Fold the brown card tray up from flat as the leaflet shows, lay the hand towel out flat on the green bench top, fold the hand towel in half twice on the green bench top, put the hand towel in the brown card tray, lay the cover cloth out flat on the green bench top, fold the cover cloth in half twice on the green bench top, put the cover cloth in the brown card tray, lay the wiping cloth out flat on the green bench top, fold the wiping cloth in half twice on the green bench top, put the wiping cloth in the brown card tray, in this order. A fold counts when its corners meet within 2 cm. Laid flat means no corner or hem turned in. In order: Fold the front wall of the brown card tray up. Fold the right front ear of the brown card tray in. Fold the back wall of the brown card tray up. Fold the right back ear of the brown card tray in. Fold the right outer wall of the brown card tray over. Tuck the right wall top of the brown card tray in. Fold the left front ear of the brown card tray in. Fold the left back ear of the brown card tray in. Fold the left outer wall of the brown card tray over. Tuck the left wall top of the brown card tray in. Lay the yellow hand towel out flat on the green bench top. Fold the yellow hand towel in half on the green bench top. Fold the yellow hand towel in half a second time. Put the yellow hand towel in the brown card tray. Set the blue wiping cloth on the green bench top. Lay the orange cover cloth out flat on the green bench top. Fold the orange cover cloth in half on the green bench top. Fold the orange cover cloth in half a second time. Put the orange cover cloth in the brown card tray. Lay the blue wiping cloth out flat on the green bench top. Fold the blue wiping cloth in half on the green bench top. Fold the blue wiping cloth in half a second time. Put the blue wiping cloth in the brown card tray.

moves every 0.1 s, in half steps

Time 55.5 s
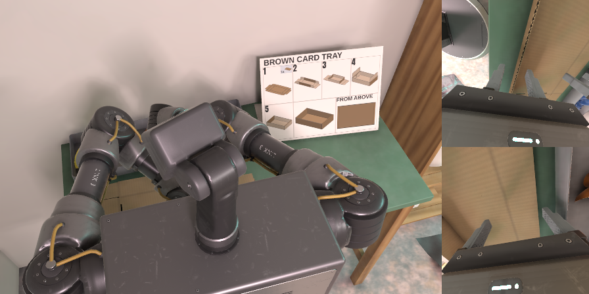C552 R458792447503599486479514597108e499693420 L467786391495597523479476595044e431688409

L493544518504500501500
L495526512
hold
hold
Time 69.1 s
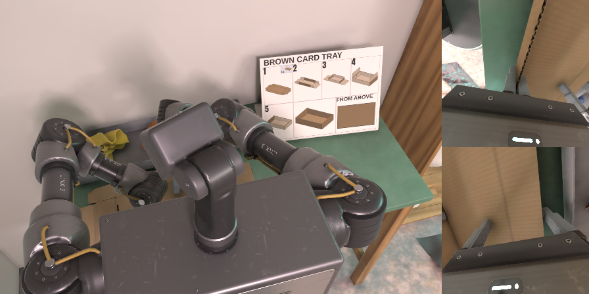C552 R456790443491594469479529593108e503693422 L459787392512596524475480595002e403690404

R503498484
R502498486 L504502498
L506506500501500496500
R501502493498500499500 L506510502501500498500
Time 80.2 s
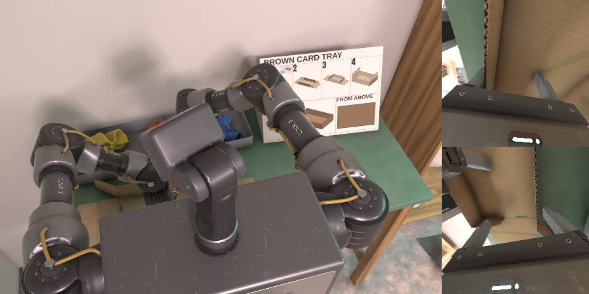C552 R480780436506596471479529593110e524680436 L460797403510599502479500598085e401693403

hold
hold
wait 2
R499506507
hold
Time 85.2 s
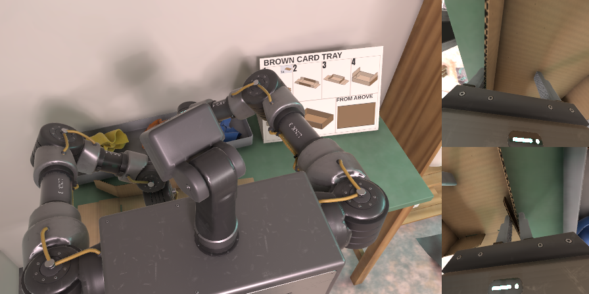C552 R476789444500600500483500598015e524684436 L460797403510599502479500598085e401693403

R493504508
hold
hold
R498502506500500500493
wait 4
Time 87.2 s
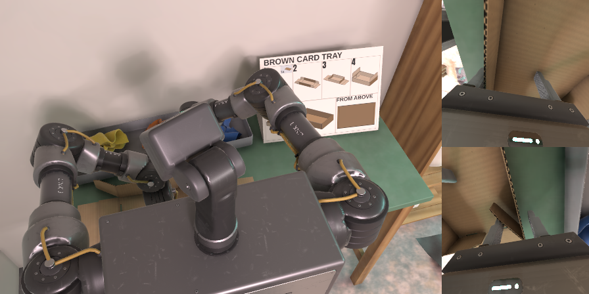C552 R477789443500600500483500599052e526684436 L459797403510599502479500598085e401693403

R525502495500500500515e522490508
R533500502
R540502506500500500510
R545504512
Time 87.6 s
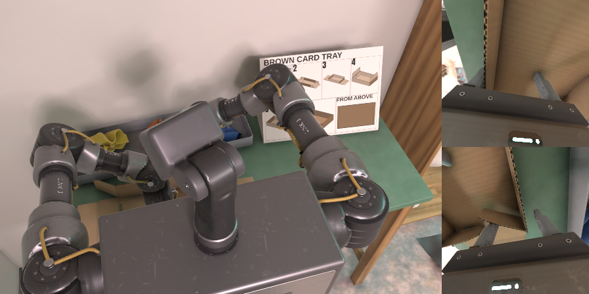C552 R485789443500600501483499599076e532682439 L459797403511599502479500598085e401693403

R545504518498500499504
R541502523498500499500
R538502523
R531502522
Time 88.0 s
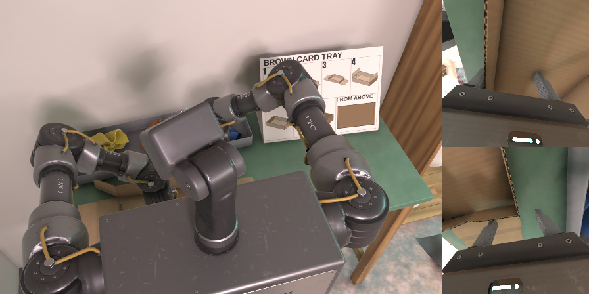C552 R493789447500600500483500599080e540681440 L459797403510599502479500598085e401693403

R525504519
R514502515
hold
hold
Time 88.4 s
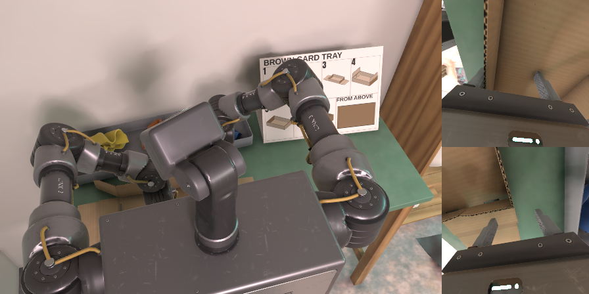C552 R496789449500600500483500599080e543681441 L459797403510599502479500598085e401693403

hold
hold
R505502504499504502496 L495514496493504499500
R512498505499510504492 L495506496496508499495
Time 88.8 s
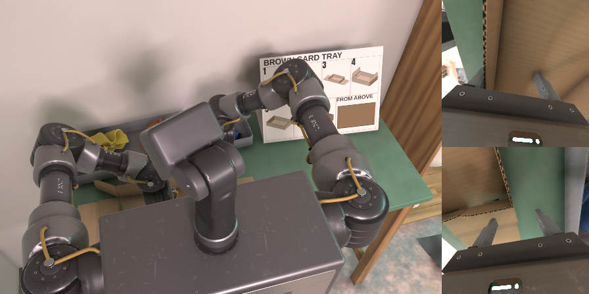C552 R496789449500600500484500599080e543681441 L459797403510599502480500598085e401693403

R516496503499514504500 L491500495497506503500
R518494500499514504487 L489496491499504507477
R520494496499516504500 L490494481501500511500
R523492498499518504494 L491496474504500511476
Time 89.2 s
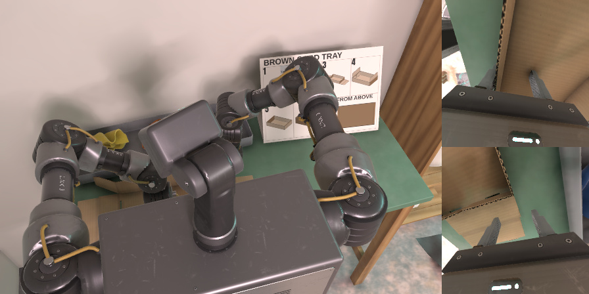C552 R500788449496600500496500600060e550680442 L457796401505600503483498598055e403691404

R525492498498518506500 L494500471506500511500
R527492497498520506493 L495502472506500511474
R530492497496522507500 L498502475506500508500e529502509
R531492495496524507493 L501500477505500504481
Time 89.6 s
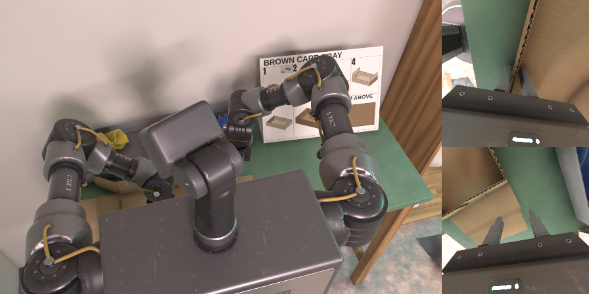C552 R506786448491600498510502599046e559680442 L456796395499600508483492598015e408692405

R532492496495526509500 L501500480
R531494495495528509493 L503502481500500500492
R531496492494530510500 L500504484500500500500
R528498490494532510493 L501504490
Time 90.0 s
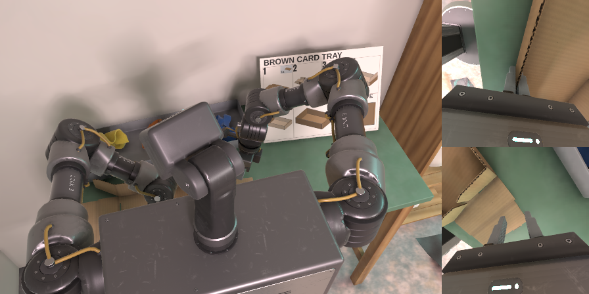C552 R512784447484599497530507595032e571681441 L457796392498600509483491598002e410693406

R532500488494534510500 L500504494
R532502485491536511492e561508484
R533502484488536511500
R531502482488536511493
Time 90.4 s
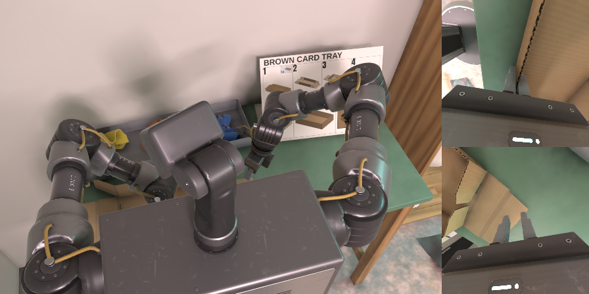C552 R518785444476597496551516584017e584683438 L457796392498600509483491598002e410693406

R531504479488536511500
R532506478488538511494
R530506478488536511500
R527508475486534509497
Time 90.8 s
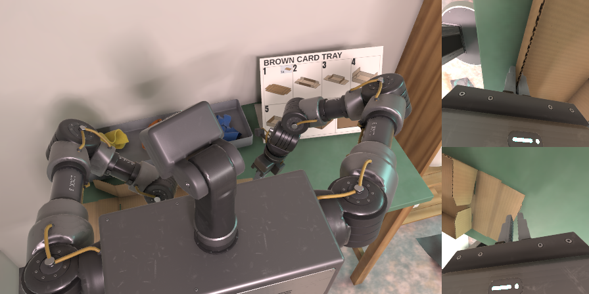C552 R525786440468595495569527567006e596686433 L457796392498600509483491598002e410693406

R524508476485532511500
R520508477485532511500
R518508479486530509500
R516510479486526509494
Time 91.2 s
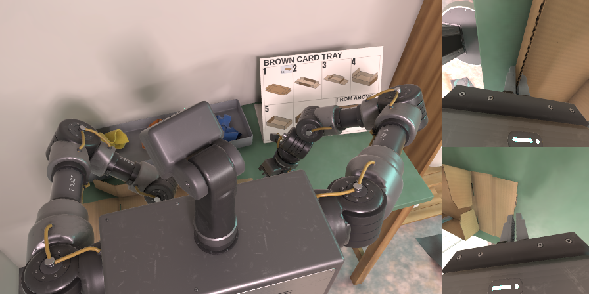C552 R529787435460592493580538547000e606689427 L457796392498600509483491598002e410693406

R513510482486524509500 L500502500500500497500
R509510484488522511500 L498498499
R507510485489520509500 L497492500501500493500
R506510487489516509500 L497486500502500489500
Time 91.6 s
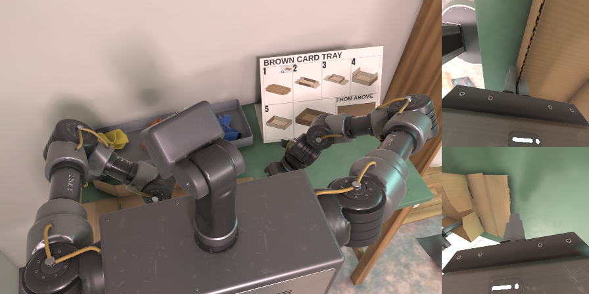C552 R531789432453588492583547531000e612692422 L456795392501600509483491598002e408693405

R503510487491514508500 L497484500502500486500
R501510490491514508500 L500484500502500486500
R499514492491512508500 L500484500502500486500
R497516495492510509500 L503486500502498486500
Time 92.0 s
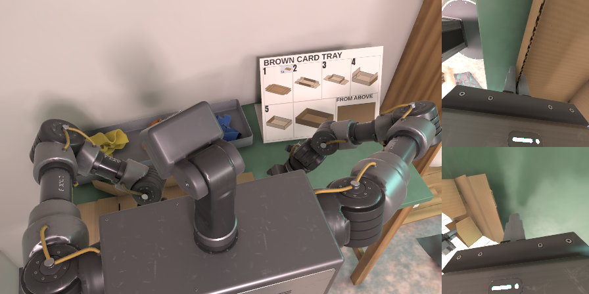C552 R531792430448585491582553520000e614695419 L456791391507599510483492598002e402691404

R495522493493510508500e501514496 L503488500503498487500
R494520495493508508500
R495514496 L503498500502500491500
R498504499499502502500 L503500500
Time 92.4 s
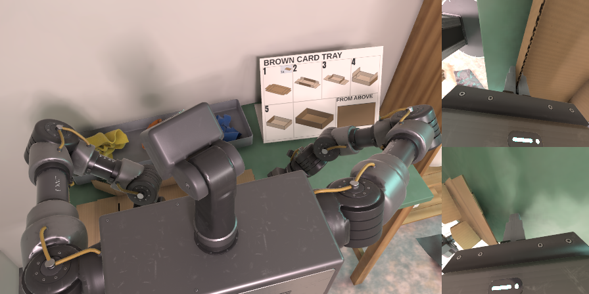C552 R530795429444582490581557515000e614698418 L456790392509599510482492598002e399690403

hold
hold
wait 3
R500498497
hold
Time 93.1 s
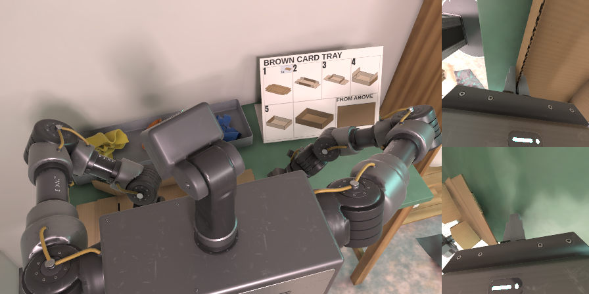C552 R530795429444582490581557514000e615698418 L456790392509599510482492598002e399690403

R500498497
hold
hold
R498500499
R492498485
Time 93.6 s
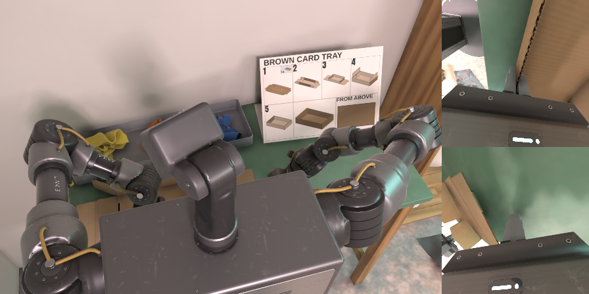C552 R530795428444582490581557514000e615698418 L456790392509599510482492598002e399690403

R485498468
R480498453
R478498449
R476500455
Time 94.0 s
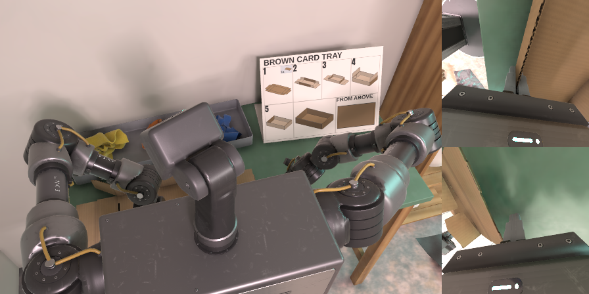C552 R527794421444582490581557514000e615699417 L456790392509599510482492598002e399690403

R476500466
R485500481 L504506501501500496500
R491500492 L504510501500500500500
L506514500499500502500
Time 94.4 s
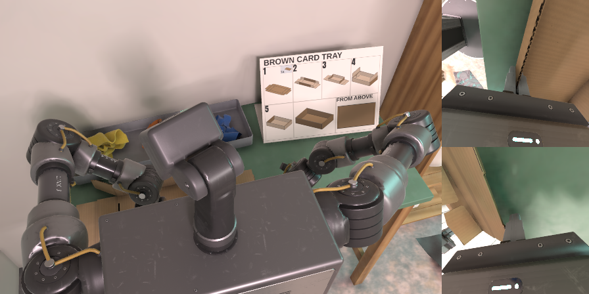C552 R523794416444582491581557514000e614701417 L456791392507599510482492598002e400690403

R497500500499500502500 L506516500495500503500
L504518501493500505500
L503518500492502506500
L501518498492502506500
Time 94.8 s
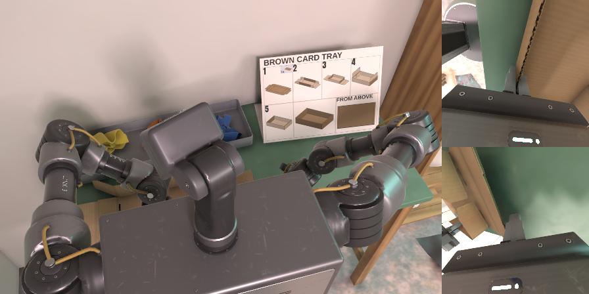C552 R523795416443582490581558514000e614701417 L457794392504600506483495598002e404692404

L501516498492500506500
L500514500492500503500
R500498500 L500510500494500500500
R496494499 L500508500
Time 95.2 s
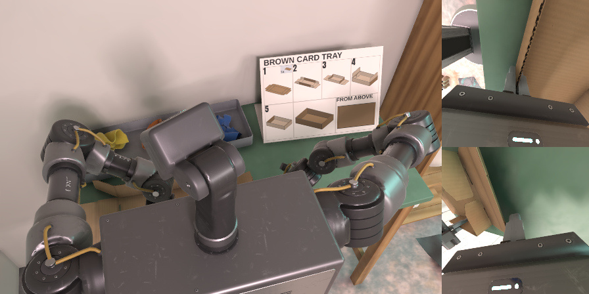C552 R523794416443582490581557514000e614701417 L457796392500600500483500599002e407693405

R493488499
R487478499
R484472500
R480466499
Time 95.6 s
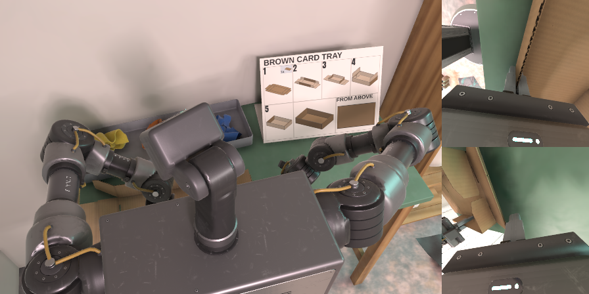C552 R521790416443582490581557514000e614700418 L457796392500600500483500599002e407693405

R476462497
R470460498
R467460495
R464462495e475482523
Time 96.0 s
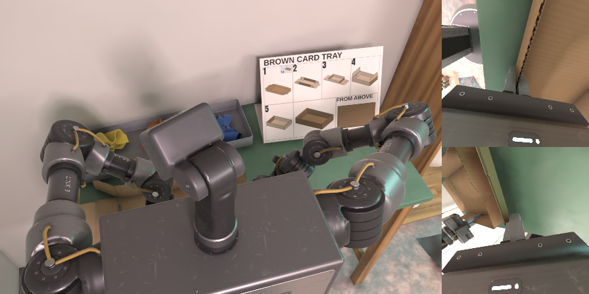C552 R516782415443582490581557514000e611697421 L457796392500600500483500599002e407693405

R463464494
R460468494500500497500
R463472494501500496500
R464472495501500496500
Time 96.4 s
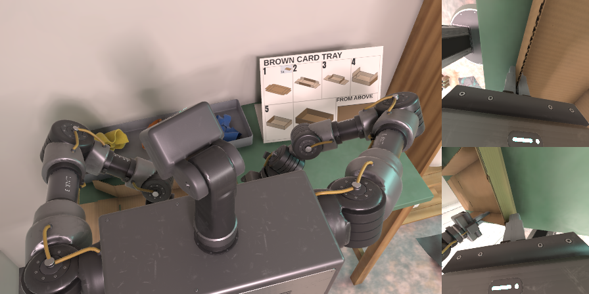C552 R509776414445583491582556514000e605694426 L457796392500600500483500599002e407693405

R466474497501500496500
R464476498501500496500
R463480497500500494500
R463484494501500493500
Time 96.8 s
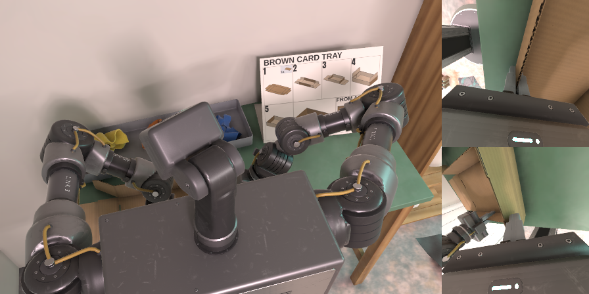C552 R502771413448585491584553514000e597692431 L457796392500600500483500599002e407693405

R461488493501500493500
R464492493
R470494495500500497500
R483496498
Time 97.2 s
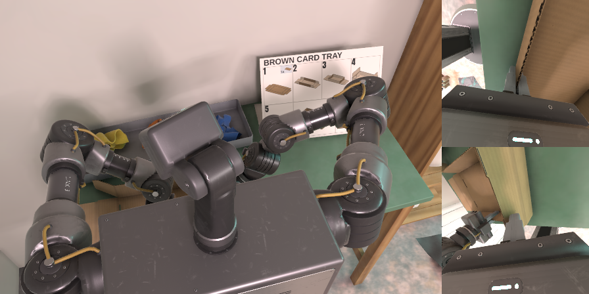C552 R495770411451587492585550515000e587691436 L457796392500600500483500599002e407693405

hold
hold
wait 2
R494498500501500498500
R487494499500500497514
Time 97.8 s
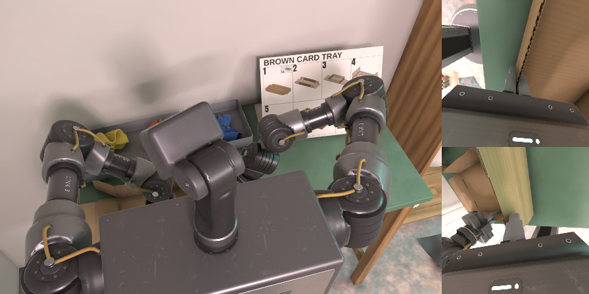C552 R495770411451587492586550515000e585690436 L457796392500600500483500599002e407693405

R483496498501500496507
R481502497500500494517e463488513
R484508497501500496500
R486514498501500496526
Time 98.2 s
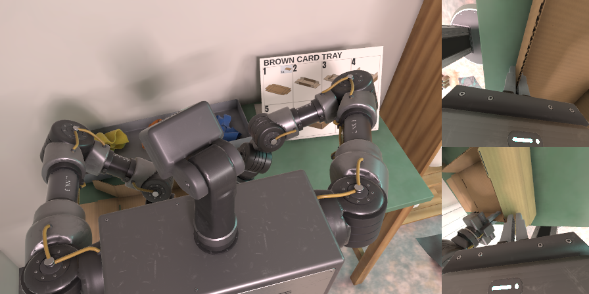C552 R492770411454589492587546515012e578688438 L457796392500600500483500599002e407693405

R489516498501500493500
R490518499501500493517
R493522499502500491500
R493524499501500493511
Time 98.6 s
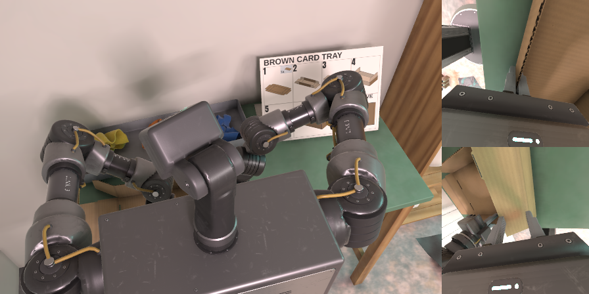C552 R490773410458590493589543515044e572690439 L457796392500600500483500599002e407693405

R500528500
R499526502500498494506
R506528502501500493500
R504526501501500493500
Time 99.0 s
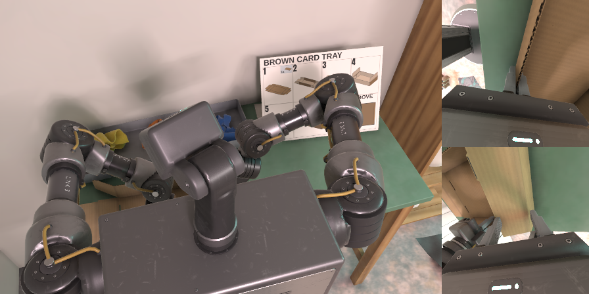C552 R489778411461592493591539516060e569692439 L457796392500600500483500599002e407693405

R504524501501500493500
R500520500501500493492
R497518500
R494516500501500493490
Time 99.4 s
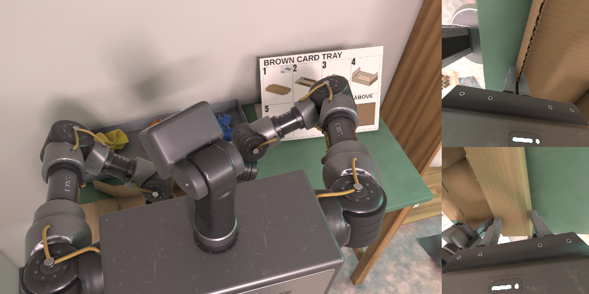C552 R489781410464593494592536516055e566694439 L457796392501600500483500599002e407693405

R497516500502500491500
R500516500502500491497
R503518500501500490500
R503518500502500489496
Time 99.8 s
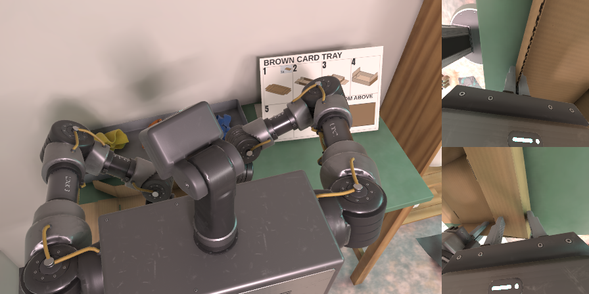C552 R489784410470595495594531516047e561694439 L457796392501600500483500599002e407693405

R503516500502500486500
R502516501502500486500
hold
hold
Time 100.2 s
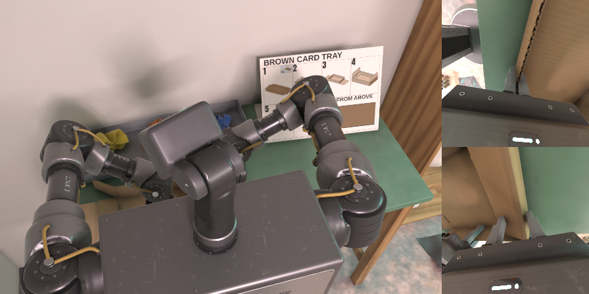C552 R489786410477597496596523516044e555694440 L457796392501600500483500599002e407693405

hold
R504508501501500493496
R504512501502500489491
R504514501502500486500
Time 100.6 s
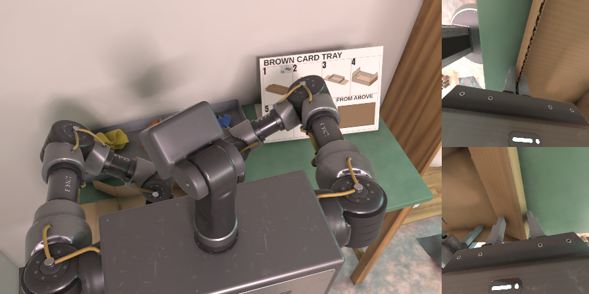C552 R489787410480598497597520517042e552693440 L457796392500600500483500599002e407693405

R507516501503500487489
R506516502502500489500
R504516501501500490493
R506516502501500490500
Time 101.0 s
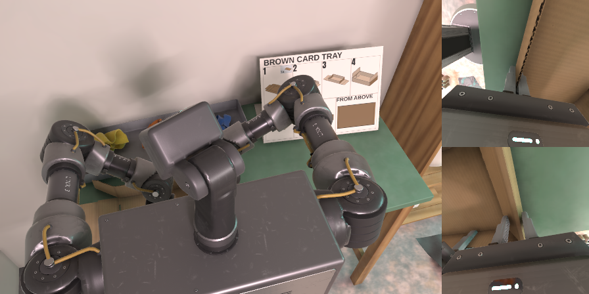C552 R491788411489599498598511517026e546693439 L457796392500600500483500599002e407693405

R503514503502500491494
R504514501501500490500
R503512503502500491495
R503512503501500493500e480498499
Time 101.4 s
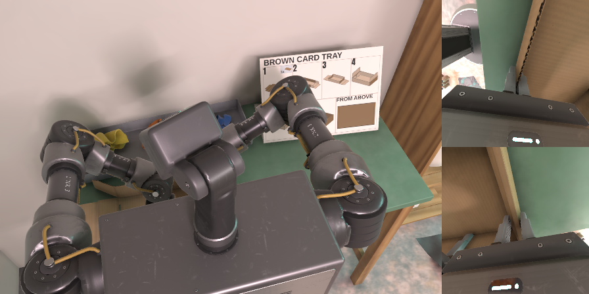C552 R492789411495600499598505517020e542693439 L457796392500600500483500599002e407693405

R506512502501500493490
R509514502501500493490
R510514504501500493490
hold
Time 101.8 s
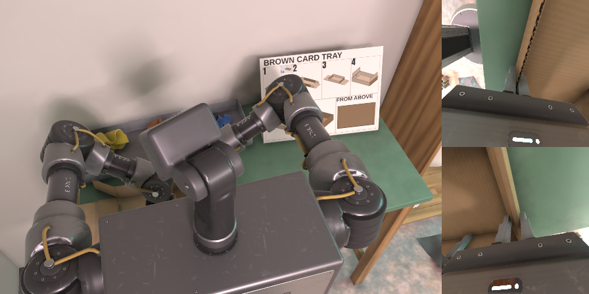C552 R492789411497600500598503517019e540692439 L457796392500600500483500599002e407693405

R510516504
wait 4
R510518504
R511520502
R511522502
hold
R510524504
hold
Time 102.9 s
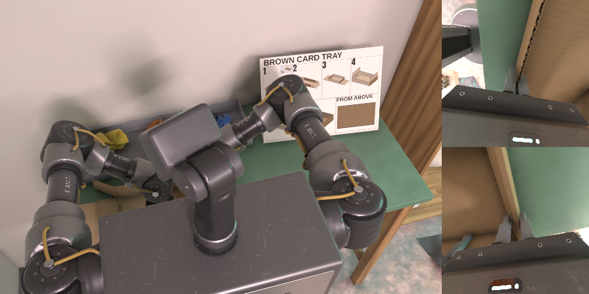C552 R492789411497600500598503517019e540692439 L457796392500600501483500599002e407693405

hold
R510520504
R510514504
R511510502
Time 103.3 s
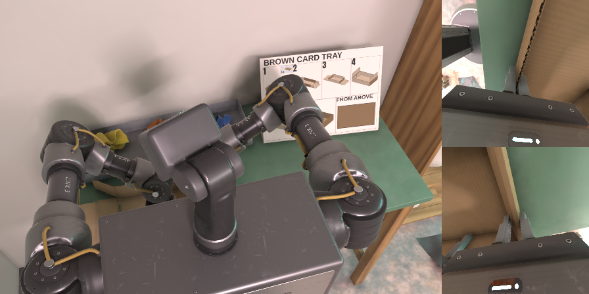C552 R492789411497600500598503517019e540692439 L457796392500600501483500599002e407693405

R511504502
R511500502
R509498502
R507496504
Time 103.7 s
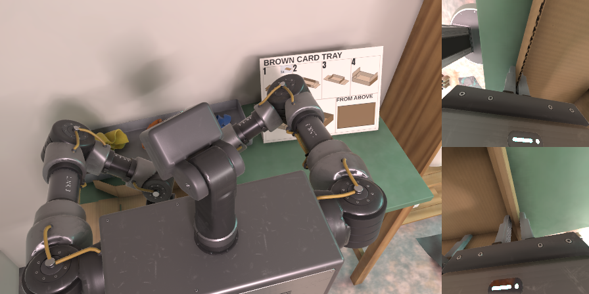C552 R493789411497600500599503517018e541692439 L457796392501600500483500599002e407693405

R506494502
L496508499499500502500
hold
hold
R504498501500500494515
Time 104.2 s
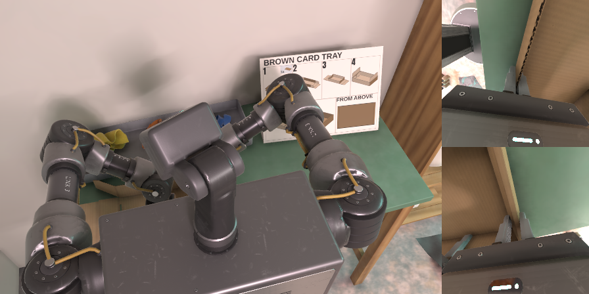C552 R493789411497600500599502517018e540691439 L457796392501600500483500599002e407693405

R502500501500500494508
R499502502
R497506500501500496503
R496514499
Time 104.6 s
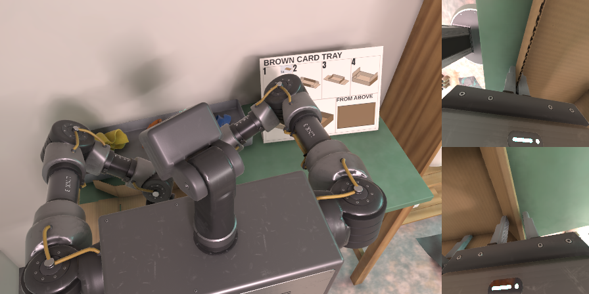C552 R492789411499600500599501517030e539691439 L457796392500600500483500599002e407693405

R496518499500500497503
R496522499
R497524500
R499524502
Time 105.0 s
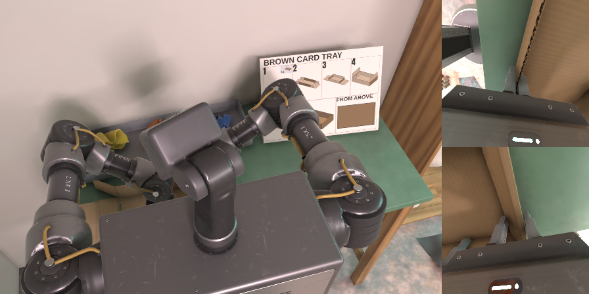C552 R491793411500600500599500517033e537694438 L457796392500600500483500599002e407693405

R500520500500500500496
R502512501
R504506501500500500488
R506502502499500502500
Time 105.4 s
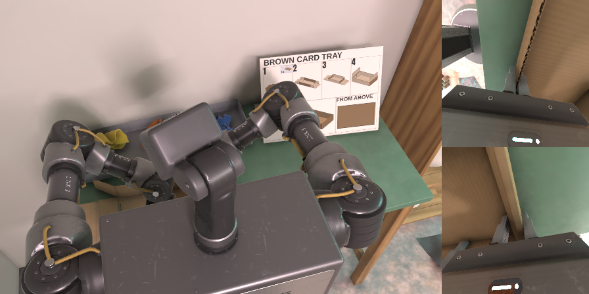C552 R491795411499600500599501517026e538696437 L457796392500600500483500599002e407693405

R507502504500500503490
R509500502500500503490
R509500502499500504490
R509500502499500504490
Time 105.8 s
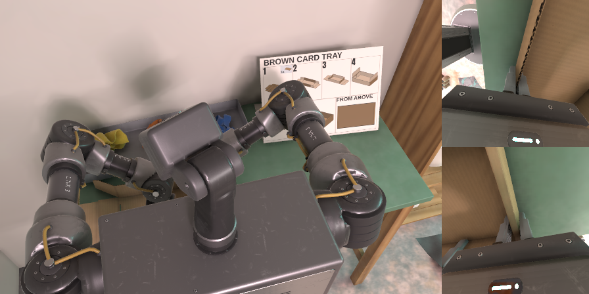C552 R493795411495600499598505517014e542696438 L457796392500600500483500599002e407693405

R506500502499500502492
R504500501500500500494
R502500501500500500494
R502500501500500500495
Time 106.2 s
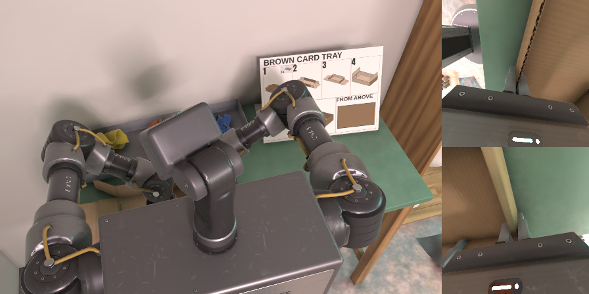C552 R493795411496600499598504517010e543696438 L457796392500600500483500599002e407693405

R502500501499500502495
hold
R500500500499500504500
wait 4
R500502500500500500500
